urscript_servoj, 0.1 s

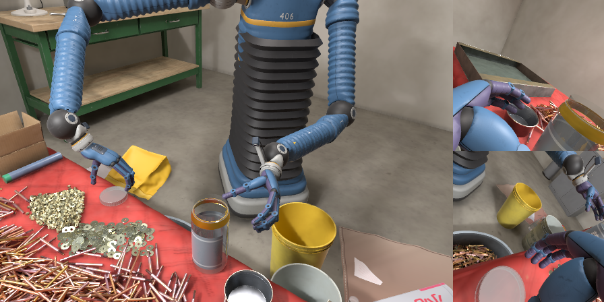R joints 46 82 -69 84 130 -56 -98, 542 -685 62, 0 1 -100, 26 97 1, 105, tips 15 -19 141, 23 101 142, 6 101 142, -10 102 137. L joints 39 -1 -55 77 -36 -31 136, 800 -313 137, 42 -86 -30, -91 -41 -9, 116, tips 15 27 139, 23 -111 142, 6 -111 142, -10 -112 137. Torso joints 229. Camera 1404 -470 692, -84 16 -52, 16 99 4
servoj([0.8085, 1.4276, -1.1958, 1.4634, 2.2756, -0.9723, -1.7162]) # right
rq_move(25) # right
set_thumb([0.015, -0.019, 0.141]) # right
set_index([0.023, 0.101, 0.142]) # right
set_middle([0.006, 0.101, 0.142]) # right
set_ring([-0.010, 0.102, 0.137]) # right
servoj([0.6786, -0.0091, -0.9572, 1.3492, -0.6207, -0.5471, 2.3729]) # left
rq_move(0) # left
set_thumb([0.015, 0.027, 0.139]) # left
set_index([0.023, -0.111, 0.142]) # left
set_middle([0.006, -0.111, 0.142]) # left
set_ring([-0.010, -0.112, 0.137]) # left
set_torso([0.229])

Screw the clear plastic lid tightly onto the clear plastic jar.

servoj([0.8107, 1.3988, -1.1994, 1.4298, 2.2512, -1.0159, -1.7726]) # right
set_middle([0.006, 0.102, 0.142]) # right
set_ring([-0.011, 0.102, 0.137]) # right
servoj([0.6957, -0.0423, -0.9762, 1.2742, -0.7500, -0.5266, 2.5334]) # left
